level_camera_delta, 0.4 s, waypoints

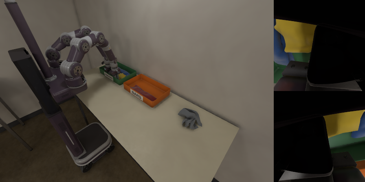R -226 735 1118, 4 100 3, 75 -5 66, 12. L -298 735 1198, 4 100 3, -74 5 -67, 12. Base. Camera 760, -2 62 78, 100 3 0

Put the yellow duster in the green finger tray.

R497494497498500502500 L497495497499500501499
